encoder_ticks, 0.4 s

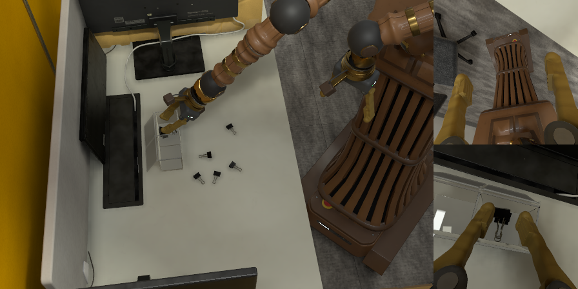R joints 100 1 -27 78 11 10 34, 591 -490 64, 48 -46 -74, -69 -72 0, 32. L joints 147 -11 41 84 -16 -64 48, 429 -45 362, 0 0 -100, 0 -100 0, 100. Torso joints 404. Camera 1181 214 1373, -40 -35 -85, -63 77 -2
3186,2064,1737,2932,2170,2159,2439,32,3718,1919,2517,3003,1865,1320,2591,100,404

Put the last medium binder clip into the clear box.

3404,2050,1805,3170,2121,2111,2406,72,3718,1919,2517,3003,1865,1320,2591,100,404
